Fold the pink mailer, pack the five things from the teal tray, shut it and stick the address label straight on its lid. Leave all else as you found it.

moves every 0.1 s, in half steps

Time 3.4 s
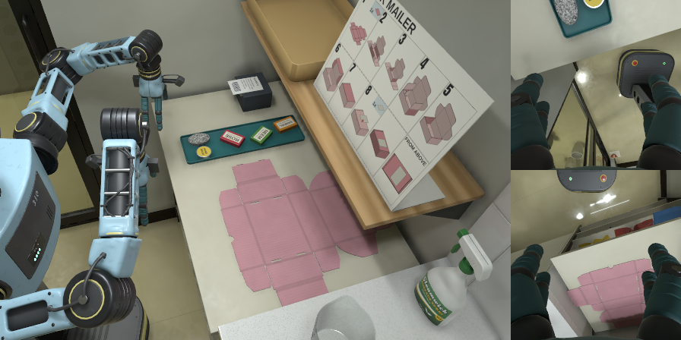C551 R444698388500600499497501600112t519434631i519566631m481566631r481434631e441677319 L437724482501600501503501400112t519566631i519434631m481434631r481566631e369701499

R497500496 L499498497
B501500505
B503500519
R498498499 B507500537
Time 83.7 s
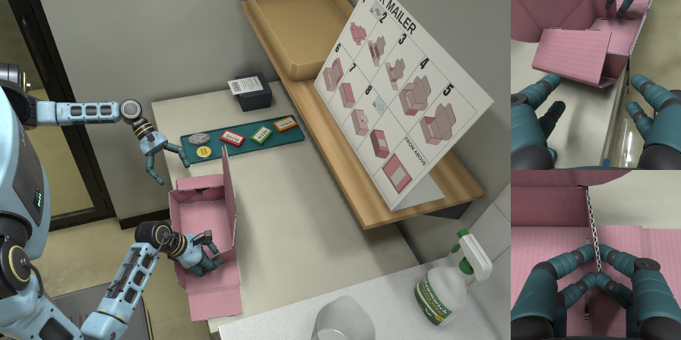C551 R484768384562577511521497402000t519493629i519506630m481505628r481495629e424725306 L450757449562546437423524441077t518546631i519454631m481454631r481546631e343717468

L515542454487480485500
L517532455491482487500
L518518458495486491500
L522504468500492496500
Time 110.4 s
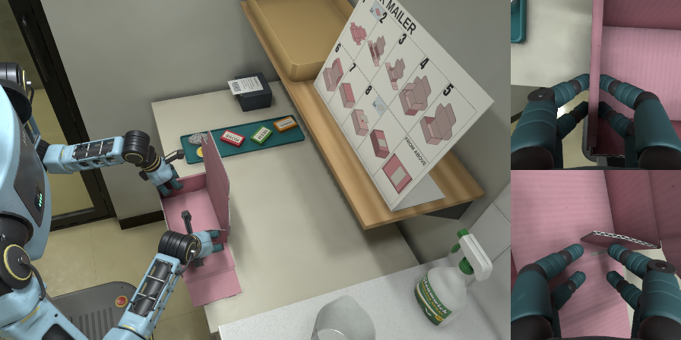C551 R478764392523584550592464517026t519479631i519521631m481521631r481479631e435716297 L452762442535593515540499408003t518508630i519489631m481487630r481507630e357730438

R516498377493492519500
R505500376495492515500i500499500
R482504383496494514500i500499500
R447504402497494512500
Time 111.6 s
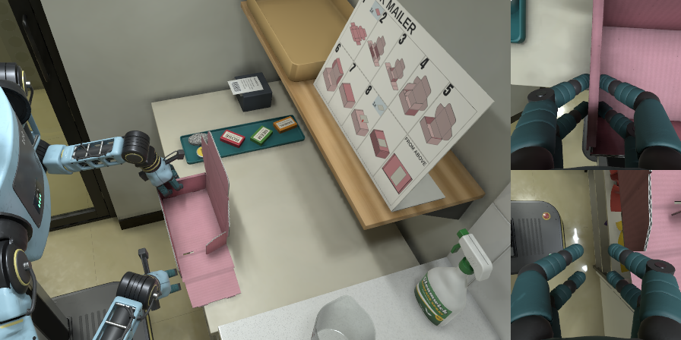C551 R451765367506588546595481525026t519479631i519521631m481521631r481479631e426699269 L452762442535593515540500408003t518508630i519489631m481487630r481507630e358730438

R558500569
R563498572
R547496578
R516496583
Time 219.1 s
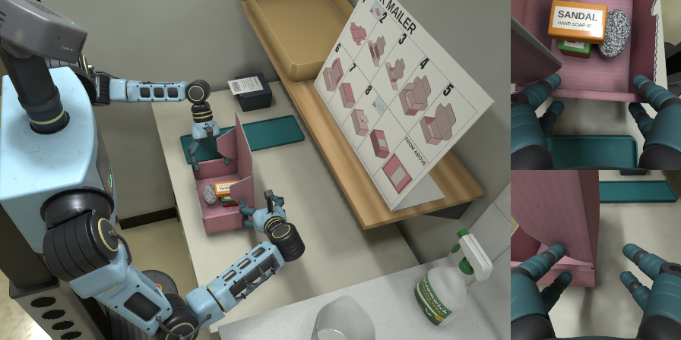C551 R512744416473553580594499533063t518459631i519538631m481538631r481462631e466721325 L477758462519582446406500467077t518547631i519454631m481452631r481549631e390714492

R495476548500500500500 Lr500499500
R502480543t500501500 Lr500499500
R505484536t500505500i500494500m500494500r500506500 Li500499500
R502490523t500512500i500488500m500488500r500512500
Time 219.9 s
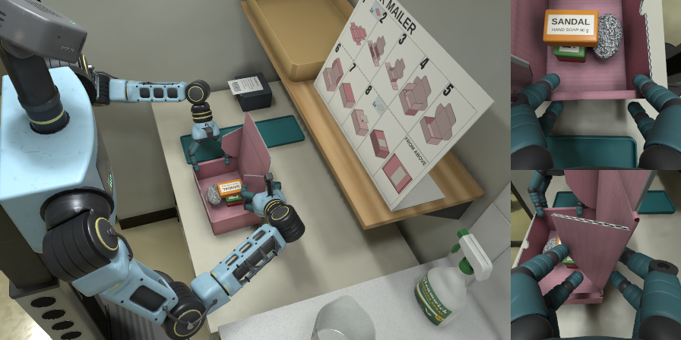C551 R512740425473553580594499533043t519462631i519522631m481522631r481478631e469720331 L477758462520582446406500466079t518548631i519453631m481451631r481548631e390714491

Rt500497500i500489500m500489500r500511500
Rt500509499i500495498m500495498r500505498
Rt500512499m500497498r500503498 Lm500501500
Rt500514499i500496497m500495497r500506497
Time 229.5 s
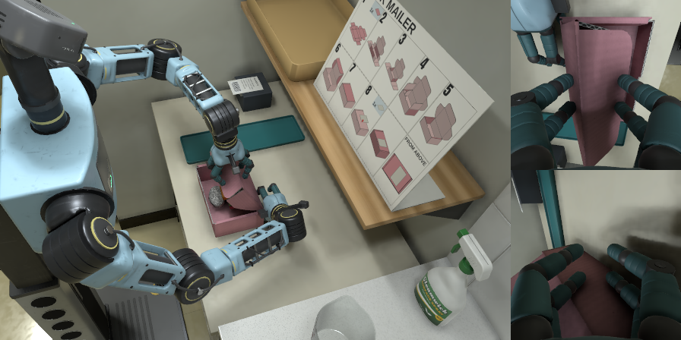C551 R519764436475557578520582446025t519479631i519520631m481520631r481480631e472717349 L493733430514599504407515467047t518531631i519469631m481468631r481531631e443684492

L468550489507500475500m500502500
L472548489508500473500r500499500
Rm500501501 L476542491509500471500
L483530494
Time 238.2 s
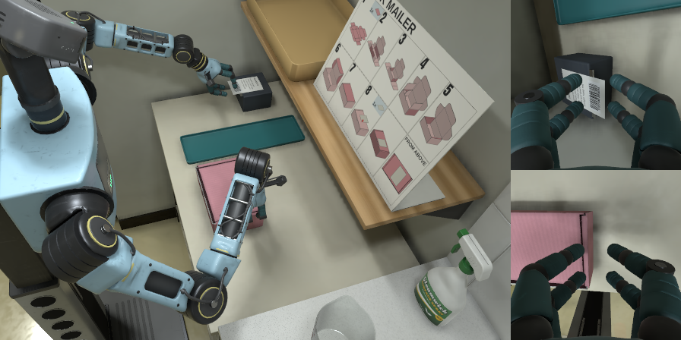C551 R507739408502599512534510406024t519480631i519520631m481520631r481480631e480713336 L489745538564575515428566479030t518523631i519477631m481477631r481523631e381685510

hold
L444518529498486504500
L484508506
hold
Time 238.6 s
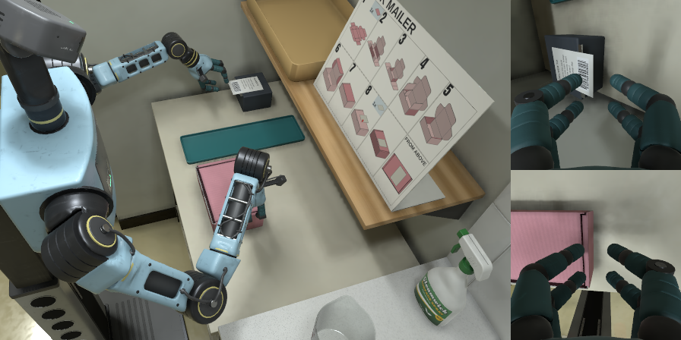C551 R506739409502599512534510407024t519480631i519520631m481520631r481480631e480713336 L480746545562576519429565474030t518523631i519477631m481477631r481523631e381711493

hold
hold
L505516498508500479500
L511538501513502462500
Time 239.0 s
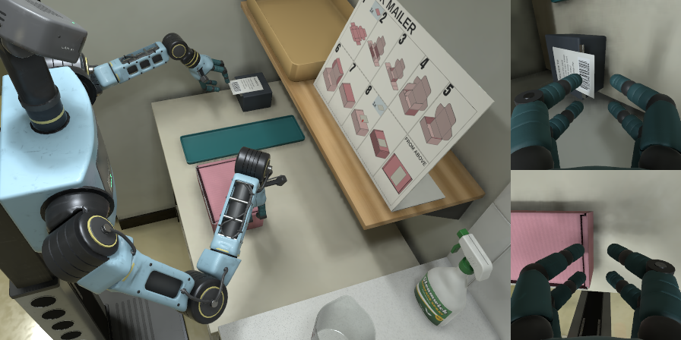C551 R507739409502599512534510407024t519480631i519520631m481520631r481480631e480713336 L481747545564574520431567474030t518523631i519477631m481477631r481523631e381712492

L514548502515500458500
L517542506514500467500
L523528507
L532516508
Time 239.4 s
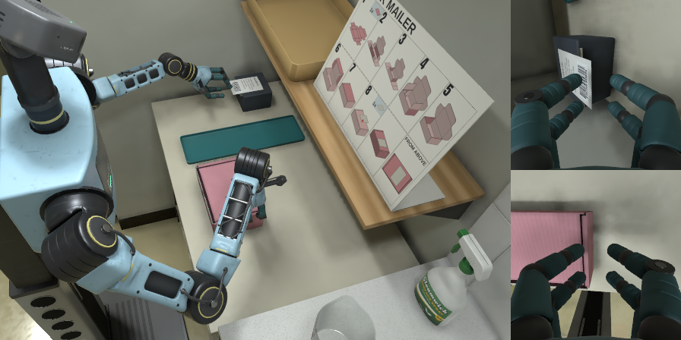C551 R507739408502599512534510407024t519480631i519520631m481520631r481480631e479713336 L484754546577558524445581480030t518523631i519477631m481477631r481523631e381717486

L537506511502498496500
L539500512t500495500i500505500m500505500r500495500
L533498509501500498500
L525496507t500495500i500505500m500505500r500494500
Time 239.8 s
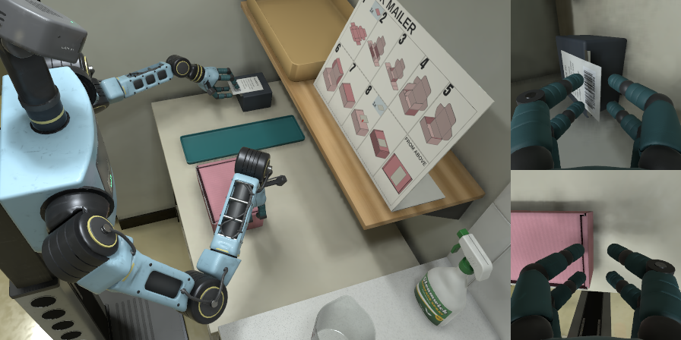C551 R507739409502599512534510407024t519480631i519520631m481520631r481480631e480713336 L491755549578557525447582480024t518520631i519480631m481480631r481520631e387717487

Lt500495500i500505500m500505500r500494500
Lt500495500i500505500m500505500r500495500
Lt500495500i500505500m500505500r500495500
L499498497t500495500i500505500m500505500r500495500
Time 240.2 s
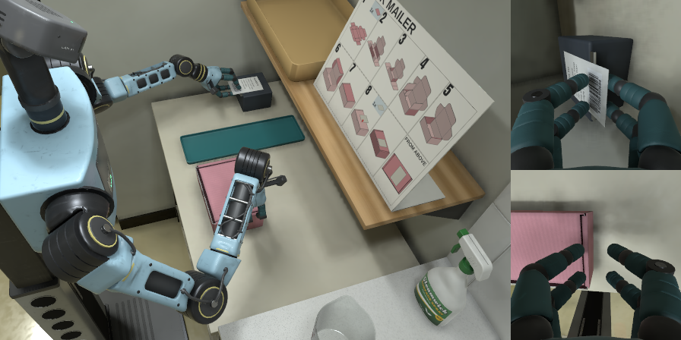C551 R507739409502599512534510407024t519480631i519520631m481520631r481480631e479713336 L493755549579557525447582481013t518514631i519485631m481485631r481514631e389717488

Lt500495500i500505500m500505500r500495500
Lt500495500i500505500m500505500r500495500
Lt500495500i500505500m500505500r500495500
Lt500495500i500505500m500505500r500494500
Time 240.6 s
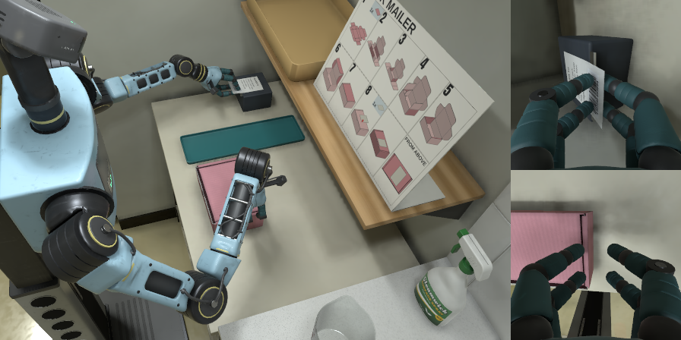C551 R507739409502599512534510407024t519480631i519520631m481520631r481480631e479713336 L493755549579557525447582481002t518508631i519491631m481490631r481509631e389717488

Lt500496500i500505500m500505500
Lt500498499i500505498m500504498r500496498
L501498498t500495497i500510495m500509495r500492496
Lt500492495i500514492m500513493r500488493
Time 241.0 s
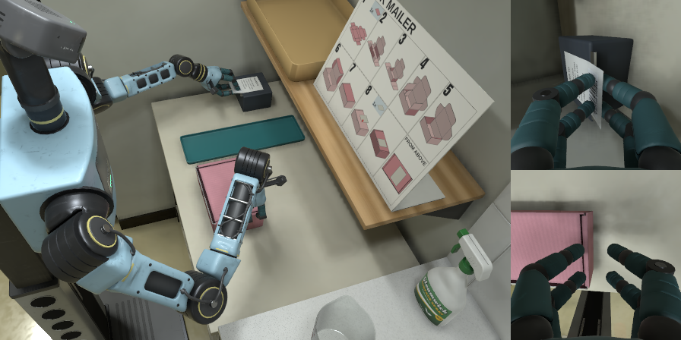C551 R507739408502599512534510407024t519480631i519520631m481520631r481480631e480713336 L493755549579557525447582481000t518507631i519492632m481492631r481506631e389717488

Li500513493
L499498497
L499488497r500490495
L499476497t500494497
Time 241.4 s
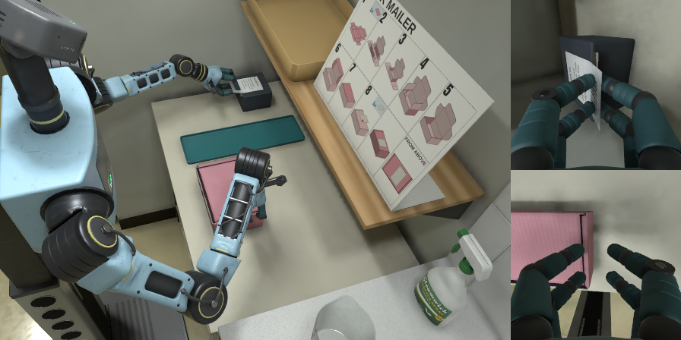C551 R507739409502599512534510407024t519480631i519520631m481520631r481480631e480713336 L493755549579556525447582481000t518506630i519493631m481493631r481505630e389717488

L501462498
L503448499
L507440499
L513434501
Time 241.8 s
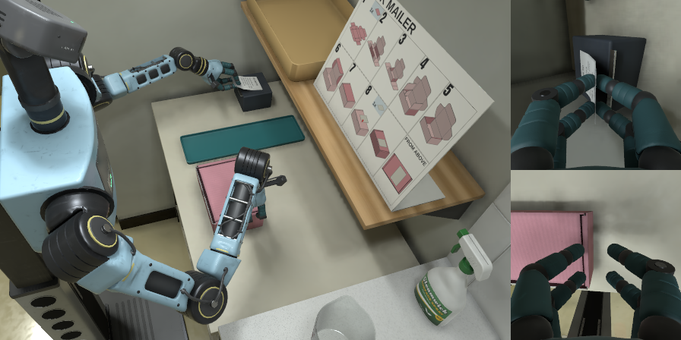C551 R507739408502599512534510407024t519480631i519520631m481520631r481480631e480713336 L494747550578557525447582481000t518505630i519493630m481493630r481505630e389715489

L517428501
L518422500
L517424484499498502500
L516436461497498505500
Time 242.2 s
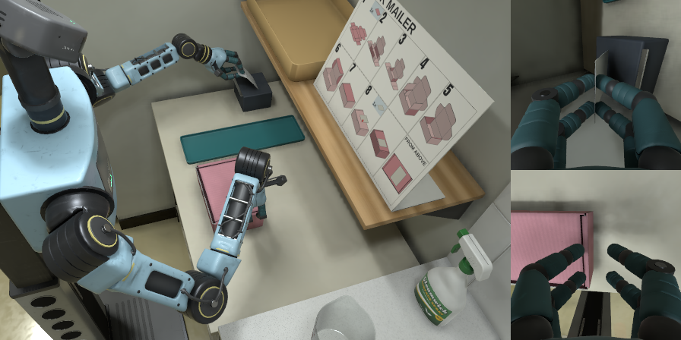C551 R507739409502599512534510407024t519480631i519520631m481520631r481480631e480713336 L497735550578557525446582480000t518505630i519493630m481493630r481505630e391713493

L517456426497496512500e513508495
L517474398494494517500e516516485
L516484382493492519500
L515488374491492520500
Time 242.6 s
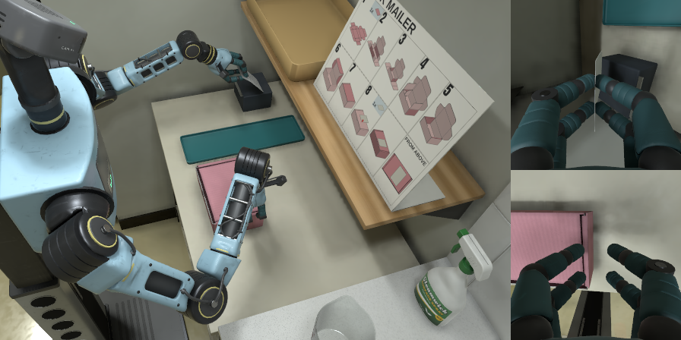C551 R507739408502599512534510407024t519480631i519520631m481520631r481480631e480713336 L500730535572564526440577476000t518505630i519493630m481493630r481505630e392715491

L513492374491492520500
L514494372490492522500
L515494370492492523500
L515494370492492523500
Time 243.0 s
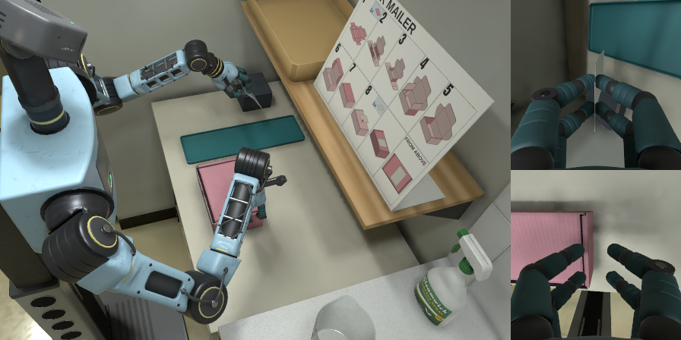C551 R507739409502599512534510407024t519480631i519520631m481520631r481480631e480713336 L502729514562574526433567469000t518505630i519493630m481493630r481505630e398717488

L513494369492492523500
L513494369491494520500
L510496370496498509500
L510498370501502498500
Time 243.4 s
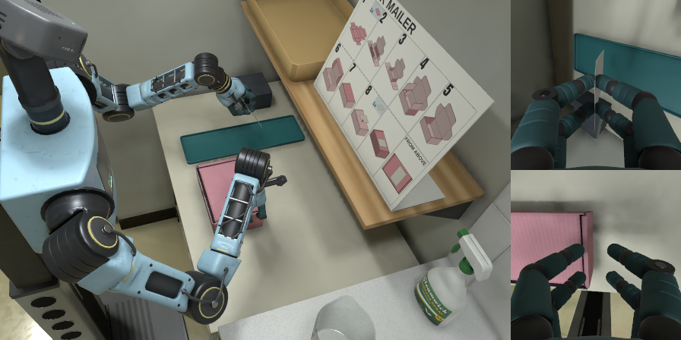C551 R507739408502599512534510407024t519480631i519520631m481520631r481480631e480713336 L504728492553581525428559464000t518505630i519493630m481493630r481505630e408719483

L508500371505504485500
L506500370507506477500
L501502370508508473500
L498502369511510472500
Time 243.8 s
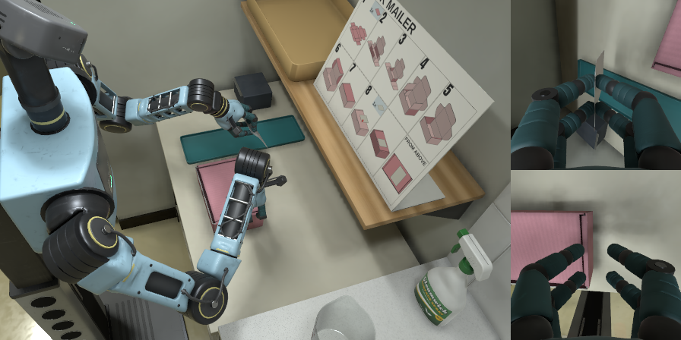C551 R507739408502599512534510407024t519480631i519520631m481520631r481480631e480713336 L506729471562574527434567468000t518505630i519493630m481493630r481505630e407724475

R498500499 L488504371511510472500
L480508373512510470500
L465510377510510469500
L452512382510510469500
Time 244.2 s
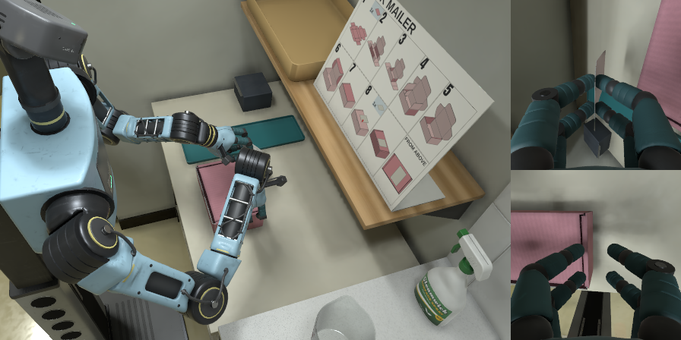C551 R507739408502599512534510407024t519480631i519520631m481520631r481480631e480713336 L504729449575560528444580477000t518505630i519493630m481493630r481505630e402727468

L435514390509510471500e435508478
L430516401510508474500e436502485
L446512432507506481500
L471506464
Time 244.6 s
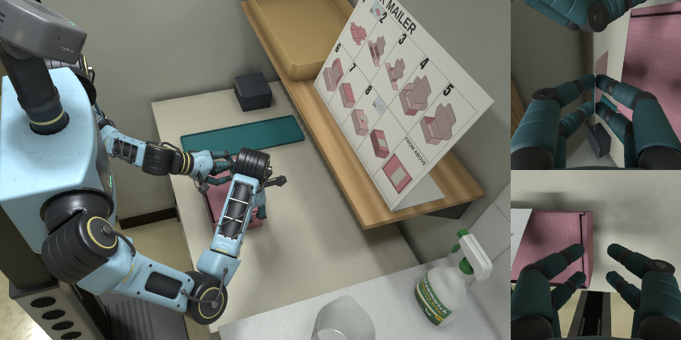C551 R507739408502599512534510407024t519480631i519520631m481520631r481480631e480713336 L494731432584546528456589484000t518505630i519493630m481493630r481505630e391728464

hold
L496500498501500498500
hold
hold
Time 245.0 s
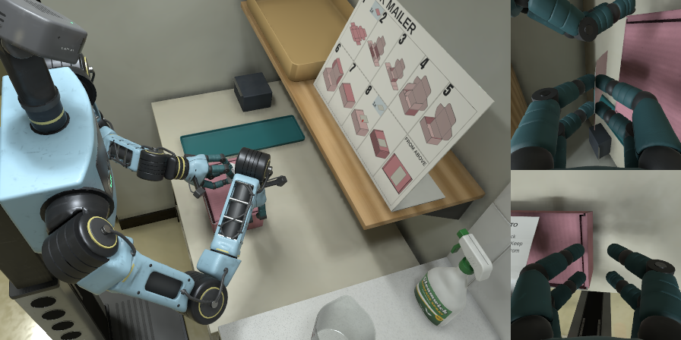C551 R507739408502599512534510407024t519480631i519520631m481520631r481480631e480713336 L493732431585545528458589484000t518505630i519493630m481493630r481505630e390728464

hold
L491516496
L486534493501498498500
L479548488t500495498i500511495m500512494r500490495
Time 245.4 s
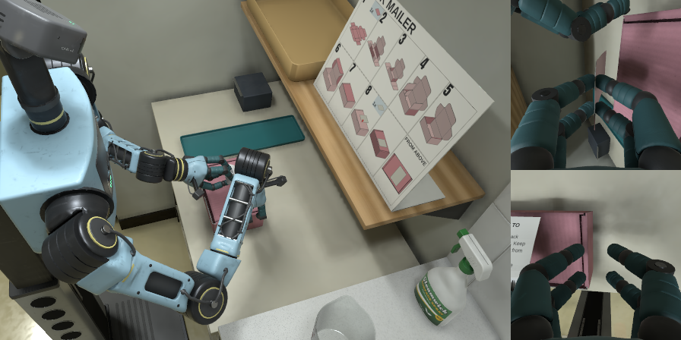C551 R507739408502599512534510407024t519480631i519520631m481520631r481480631e479713336 L492734431585544528458590484000t518505630i519493630m481493630r481505630e389728464

L477550487501498498500
L478544490500498500500
R497500501 L479536492498498504500
R496502514498500499500 L481532493497500507500
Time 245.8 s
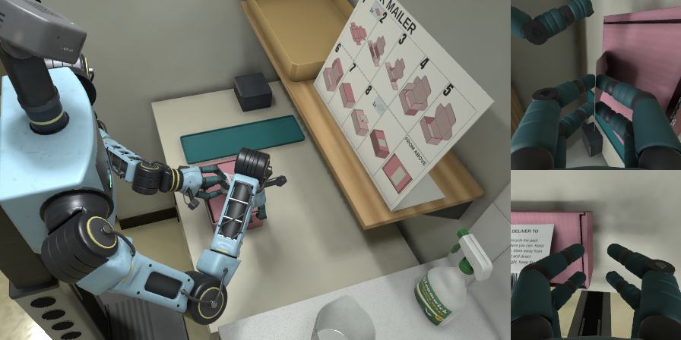C551 R507739408502599512534510407024t519480631i519520631m481520631r481480631e479713336 L489742429585544529459590484000t518506630i519494630m481493630r481505630e385727464

R493506530496500500500 L483528494497500512500
R487512556490500502500 L484528497495500515500
R483518578488500503500 L486528498493500519500
R479522592486502502500 L488526497492500521500
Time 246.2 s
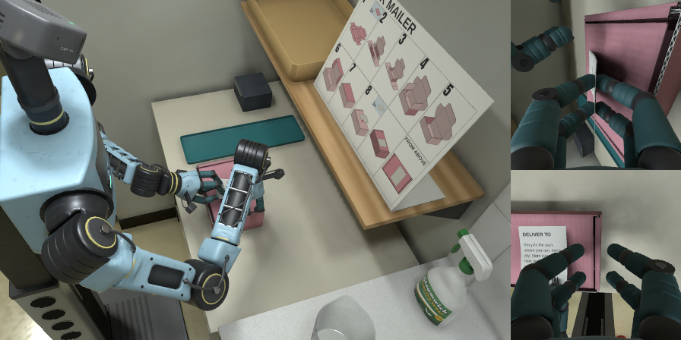C551 R505741416500600507534506406024t519480631i519520631m481520631r481480631e480711345 L486747428581552528452586482000t518506630i519494630m481493630r481505630e384727463

R477526595487502500500 L492522498492500521500
R475534586 L495518497493500519500
R473542571496500498500 L495514497494500517500
R477540549e488492539
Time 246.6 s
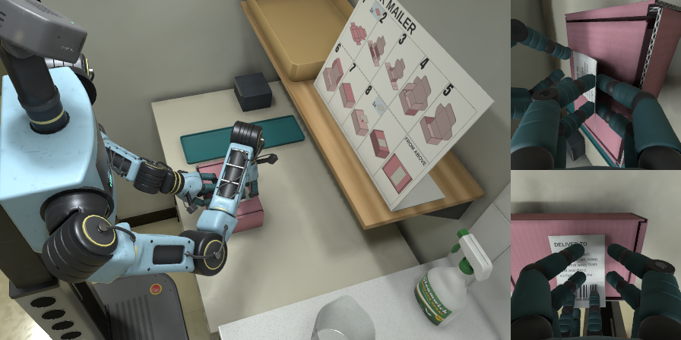C551 R501747431500600500533500406024t519480631i519520631m481520631r481480631e478708360 L485751428575561526443579478000t518506630i519494630m481493630r481505630e384728462

R483534527
R490528511
R494522504
R496518500
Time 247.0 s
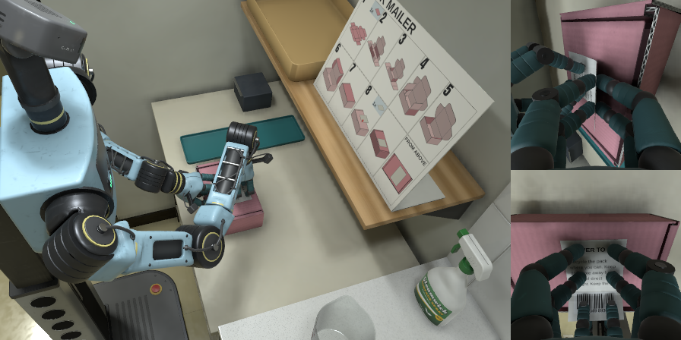C551 R499752435500600500533500406024t519480631i519520631m481520631r481480630e477708362 L484752428573564525441577478000t518506630i519494630m481493630r481505630e385728461

R496518498500500500500 L499498497
R496520498m500499501r500499501 L499498497
Ri500499500
hold
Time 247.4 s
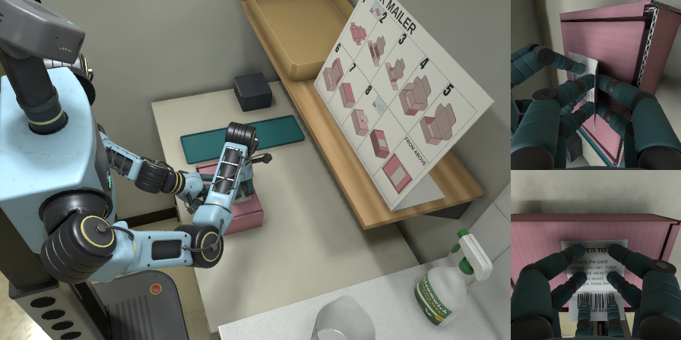C551 R499752435501600500533500406024t519481631i519521631m481521631r481481630e477708362 L484752428573564525441577477000t518506630i519494630m481494630r481506630e385728461

Rt499499501
Rt499498501m500498501r500498501
Ri500498501
L500500500
Rm500497501r500497502
hold
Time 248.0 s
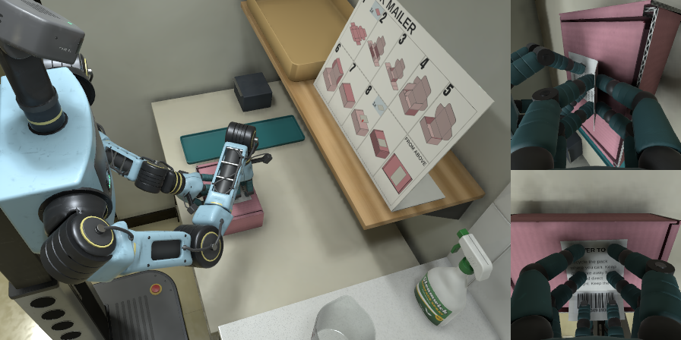C551 R499752435501600500533500406024t518480631i519520631m481521631r481481631e477708363 L484752428573563525441577477000t518506630i519494630m481494630r481506630e385728461

Rt500498501 Li500510496r500489494
Rr500497501 Lt500497499i500506498m500507497r500493497
L500496500t500499500i500501500m500501500r500499500
Lt500502500i500498500m500498500r500502500
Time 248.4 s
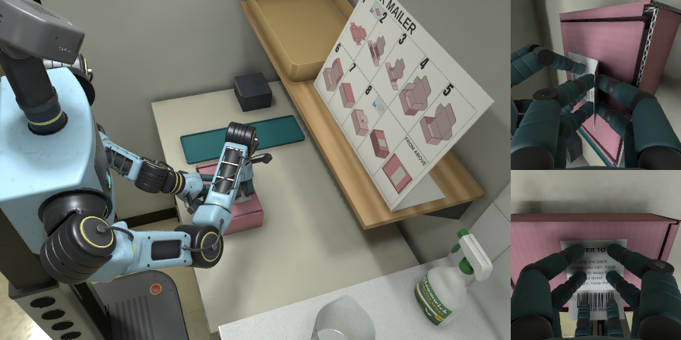C551 R499752435501600500533500406024t518480631i519520631m481520632r481480631e477708363 L484752428573563525441577478000t518506630i519493631m481493630r481506630e385728461

L500496500t500504500i500496500m500496500r500504500
Rm500498500 Lt500508500i500492500m500492500r500509500
R498520499 Lt500509500i500492500m500492500r500510500
Ri500499500 L498498499t500509500r500509499
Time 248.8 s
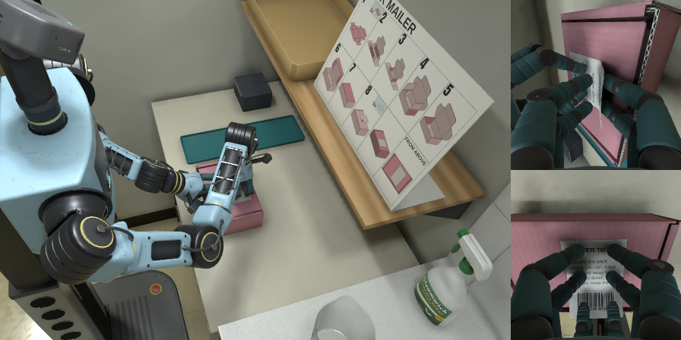C551 R499752435501600500533500406024t519480631i519520631m481520632r481480631e477708362 L485751428573563525441577478010t518514631i519487631m481487631r481514631e385728461

Lt500507500r500507499
Li500498500
Lt500504500r500504500
L495496497499504502500t500498500i500505499m500504499r500495499
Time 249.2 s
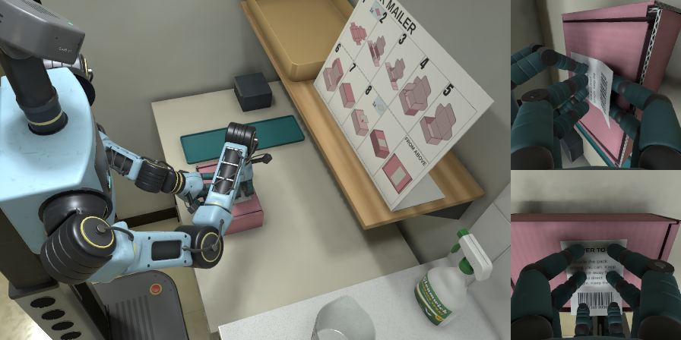C551 R499752435501600500533500406024t519480631i519520631m481520631r481480631e477708362 L485751428573563525441578478019t518519630i519484631m481484630r481519630e385728461

Rr500496501 L490492498499512502500t500494498i500510496m500509497r500489497
Rt500498501m500498499r500496500 L486486496499520502500t500491498i500513495m500512496r500486496
L482480496500524500500
Rt500497501 L478476494500526500500i500505499m500505499r500492498
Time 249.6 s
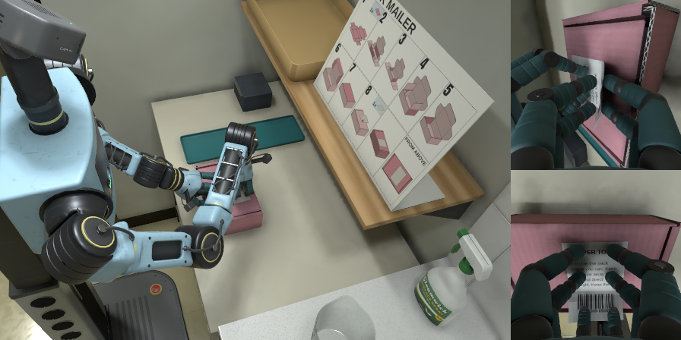C551 R499752435501600501533500406022t518481631i519520631m481519631r481479631e477708362 L484750427575564518439577483002t518512629i519495627m481494627r481514630e384727465

L478476494500526500500t500499500i500500502m500500501r500494498
Rr500498501 L478474496500524500500t500501501i500497502m500497502r500493497
L474474494500518500500i500497502m500496502r500493497
Rt501496501m500501501 L472476493502512501500t500505502i500489503m500489503r500499498
